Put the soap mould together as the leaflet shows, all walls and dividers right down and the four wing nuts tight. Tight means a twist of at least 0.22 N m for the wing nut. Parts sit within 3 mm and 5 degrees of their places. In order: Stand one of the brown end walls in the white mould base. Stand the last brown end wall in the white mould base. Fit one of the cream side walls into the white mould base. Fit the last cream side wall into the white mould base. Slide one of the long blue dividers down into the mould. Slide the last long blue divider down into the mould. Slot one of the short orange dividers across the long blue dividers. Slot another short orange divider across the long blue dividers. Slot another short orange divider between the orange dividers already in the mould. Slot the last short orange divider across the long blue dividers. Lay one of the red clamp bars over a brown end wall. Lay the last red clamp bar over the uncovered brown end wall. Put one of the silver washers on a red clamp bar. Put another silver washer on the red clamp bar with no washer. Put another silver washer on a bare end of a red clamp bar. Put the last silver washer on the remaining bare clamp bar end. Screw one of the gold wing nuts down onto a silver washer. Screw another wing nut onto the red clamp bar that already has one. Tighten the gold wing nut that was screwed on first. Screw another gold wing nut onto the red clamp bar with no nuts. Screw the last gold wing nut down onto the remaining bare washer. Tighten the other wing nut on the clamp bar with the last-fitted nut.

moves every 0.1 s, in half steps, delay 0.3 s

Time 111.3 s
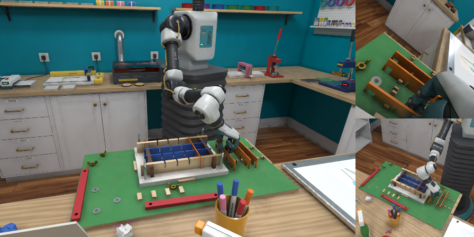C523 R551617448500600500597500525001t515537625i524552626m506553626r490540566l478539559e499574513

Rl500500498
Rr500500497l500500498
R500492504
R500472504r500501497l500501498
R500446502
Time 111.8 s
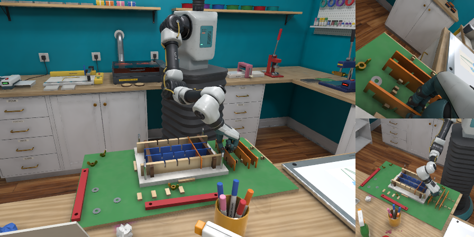C523 R550618448500600500597500525000t515539624i524553626m507553625r490540561l479540555e499574513

R502418502
R498402502r499501498l500501498
R480402499
R458414496500500498500
R428446491502500496500r500502499
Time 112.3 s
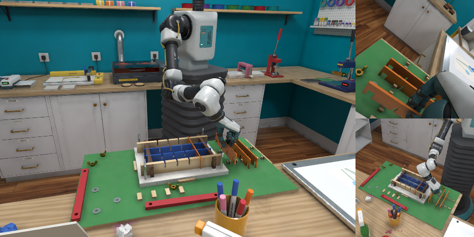C523 R550608449500600500597500525000t515539624i524552626m507553625r490541558l479541553e498573511

R404480488502500496500
R394496486502500496500
R392498486502500496500
R394496486502500496500
R394496488500500496500
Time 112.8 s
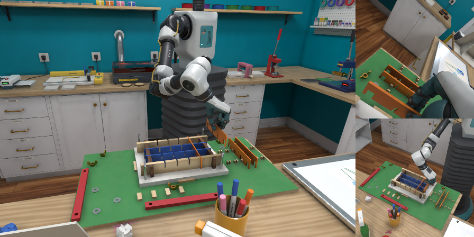C523 R533591446502600500597498525000t515539624i523552626m507553625r490543556l478542551e474565505

R400500488500500496500
R406506488
R432520491502500498500
R464534497
R488540500
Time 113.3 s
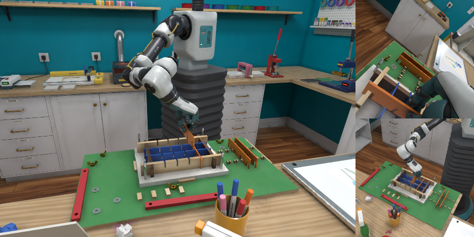C523 R508591442506600501597494525000t515539624i523552626m507553625r490543556l478542551e453554505

R498536502
R502522502
hold
hold
hold
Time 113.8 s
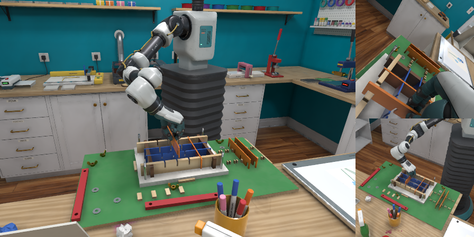C523 R498600441507600502597493525000t515539624i523552626m507553625r490543556l478542551e450552507

hold
R504500502498502504500
R506506502498504506500
R504508502
R502510502500502502500
R500516502
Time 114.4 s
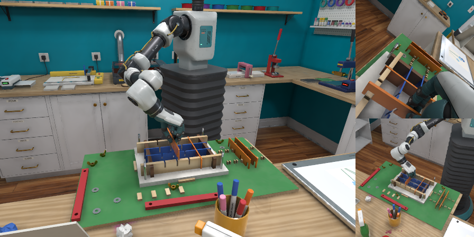C523 R498601440506600501597494525000t515539624i523552626m507553625r490543556l478542551e451553507

R502522502
R502520502
R502514502
R500506502
R498500502
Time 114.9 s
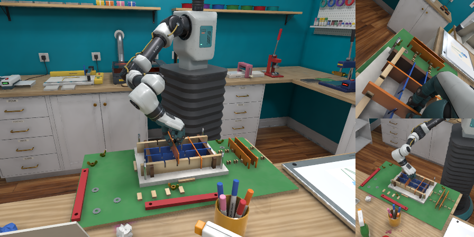C523 R499606440503600501597496523000t515539624i523552626m507553625r490543556l478542551e453556508

R496500502
hold
R496502502
R498502502
R500502502
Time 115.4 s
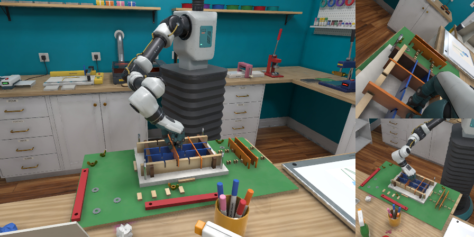C523 R498608440504600501597496523000t515539624i523552626m507553625r490543556l478542551e454557508

R502502502
R502500502
R502498502
hold
hold
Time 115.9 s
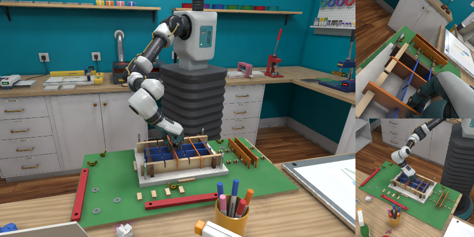C523 R498610440503600501597496523000t515539624i523552626m507553625r490543556l478542551e455557508

R502504502
R502512504498500500500
R502514504
R500512502
R500506502i498491497
hold
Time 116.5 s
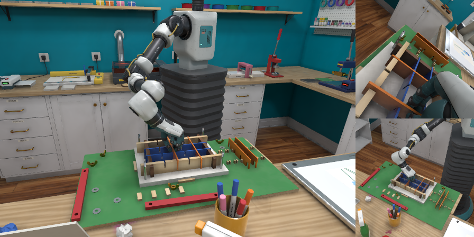C523 R498612440504600501597496523000t515539624i523552626m507553625r490543556l478542551e455558508

hold
R500498502500500498500t502512496i499493497m499494497
Rt500504499i500498499m500498499
Rt500499500i500501500m500501500
Rt500497500i499503500m500503500
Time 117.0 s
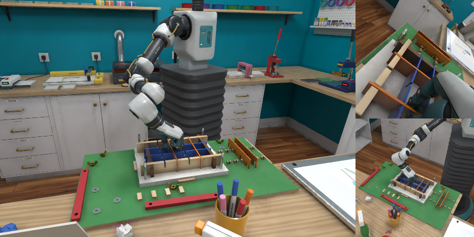C523 R498614440504600500597496523000t515539624i524552626m507553625r490543556l478542551e456559508

Rt500495500i500505500m500505500
Ri500504500
Rt500499500i500506500m500504500r500499501l500499501
Ri499503500r500499502
Rm499501500r500498506l501498505
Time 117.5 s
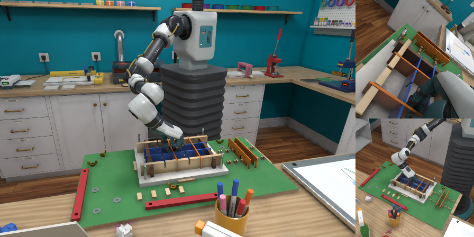C523 R498614440505600500597496523005t515535624i524555626m507556625r490543556l478542551e456558508

Rr500499504l501499504
R502492504r500498507
R502470504i501500499l501499503
R504444502r500499505
R522424505r500500502l500499503
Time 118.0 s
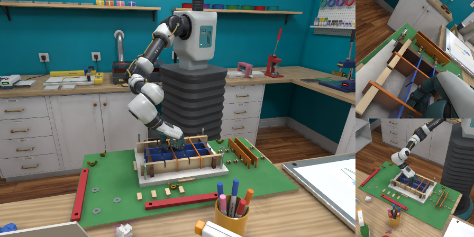C523 R498614440505600500597496523010t515534624i523560626m506559625r490541560l479540555e456559508

R546420510500500502500
R577444517
R601474520l500501501
R613492523
R613496523498500502500
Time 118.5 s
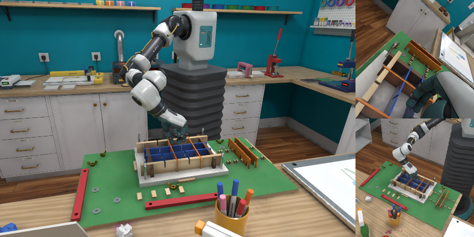C523 R502600441504600500597496523010t515534624i524560625m506559625r490540566l479538558e452555507

R611496522
R611498522500498502500
R611496522
R611496522
R609496522498500502500
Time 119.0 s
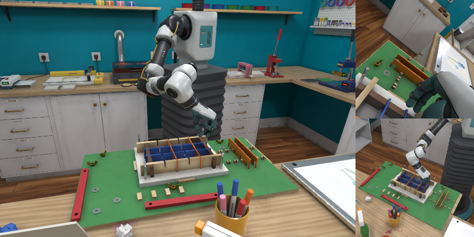C523 R530597446503600500597498523010t515534624i524560625m506559625r490540566l478539559e474567508

R611500522
R601518520
R585538519
R553552514
R524550507
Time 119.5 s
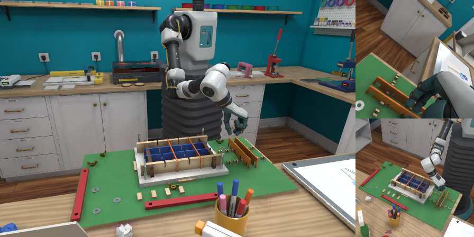C523 R562598452501600500597499524010t515534624i524560625m506559625r490540566l478539559e510572513

R504532504498500500500
hold
hold
R502496502
hold
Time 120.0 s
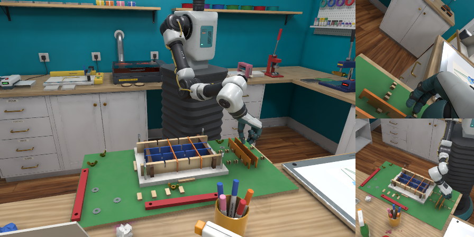C523 R572609454501600500597499524010t515534624i524560625m506559625r490540566l478539559e516573516

hold
hold
R500508502500498502500
R500520502502498502500
R500526504
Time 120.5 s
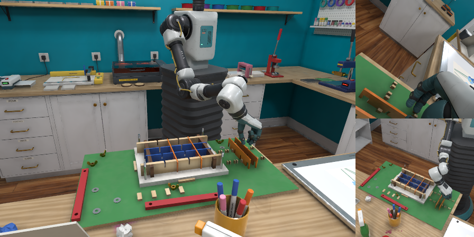C523 R572609454501600499597499524010t515534624i524560625m506559625r490540566l478539559e516573516

R500522504
R500514504
hold
hold
hold
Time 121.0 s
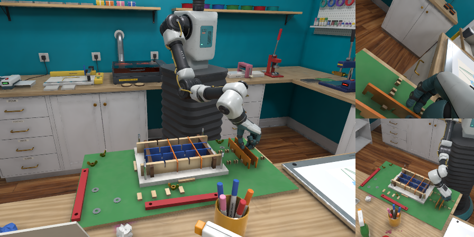C523 R572615454500600500597500525010t515534624i524560625m506559625r490540566l478539559e517573516

Rt500505500i500496500m500495500
hold
Ri500496500m500495500
Rt500504500i500496500m500495500
Rt500499500i500496500m500499499
Ri499495500m500500499
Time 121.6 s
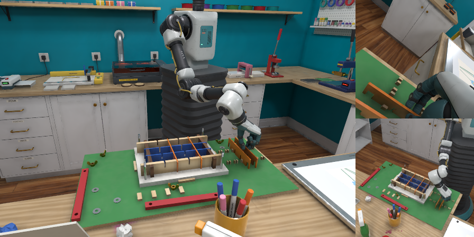C523 R572615454500600500597500525003t515538624i524557625m506556626r490540566l478539559e517573516

Rt501505498i499499499m500497498
Rt501514496i499497499m500493498r500500498l501500498
Rt502520493i498495497m499491496r500500497
Rt502519493i498493497m499491496l501500497
Rm499490495r500500497
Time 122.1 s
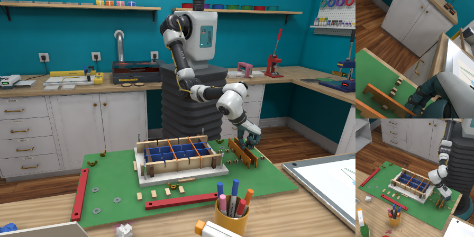C523 R572615454500600500597500525001t515537624i524554625m506554625r490540566l478539559e517573516

R500484502r500500497l501500498
R500460502l500500498
R502432502r500500497l500500498
R502412502
R486406499r500501497l500501498
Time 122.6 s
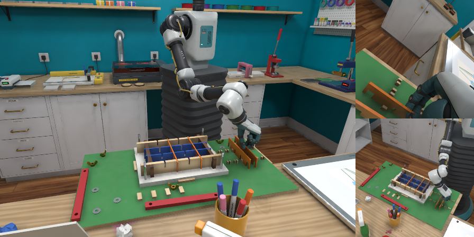C523 R572612454500600500597500525000t515540624i523554625m507553625r490540561l479539555e517573516

R460416496
R434440491
R412472488502500498500t501517494r499501498l500501498
R398492486502500496500
R397498484
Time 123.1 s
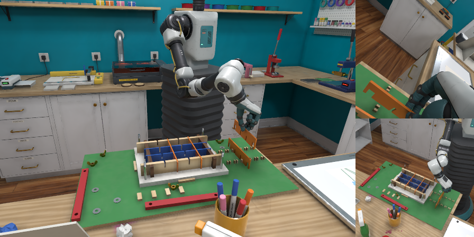C523 R565592453500600499597500525000t515540624i523554625m507553625r490541558l479540553e511571511

R399496484m498490495r500502499l500501499
R400496486502500498500
R398496486502500496500
R398498486500498496500
R397498484500500496500
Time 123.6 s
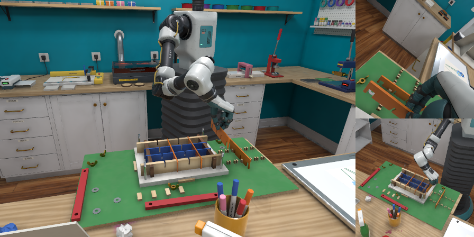C523 R540591448502600500597498525000t515540624i523554625m507553625r490542556l478542551e487569507

R401498484
R418504489502500498500
R446516494
R474528497
R492534500
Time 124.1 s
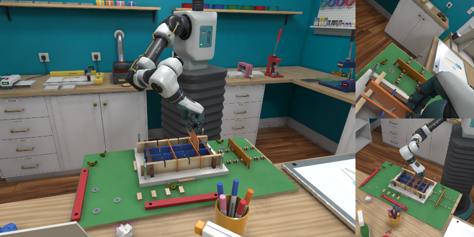C523 R513591444505600501597495525000t515540624i523554625m506553625r490543556l478542551e459558506

R500528502
hold
R502500502
hold
hold
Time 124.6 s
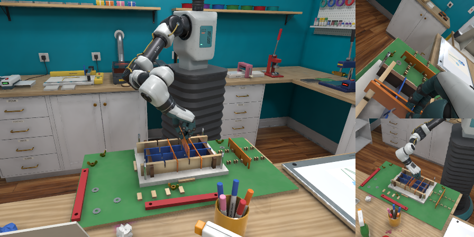C523 R508599443506600502597494525000t515540624i523554625m506553625r490543556l478542551e455557507

hold
R502498504496494502500
R502498504494488504500
R502500504496490504500
R502504502
R502508502
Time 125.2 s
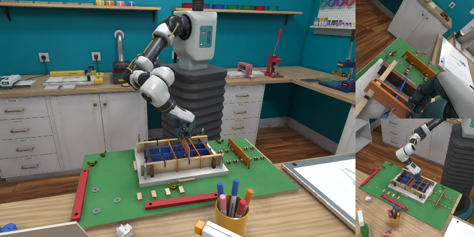C523 R508599443505600500596495528000t515540624i523554625m506553625r490543556l478542551e455557507

R502510502
R502516504t500516494i499494498
R500520504
R500516502
R500510502
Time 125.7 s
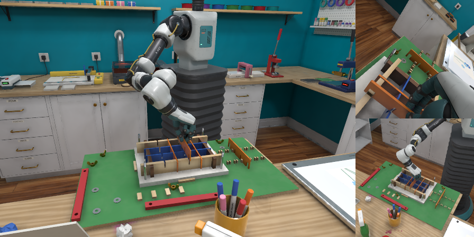C523 R508602443504600500595497531000t515540624i523554625m506553625r490543556l478542551e458559507

R502504502
R502502502
R502500502
R502500502
R502504502
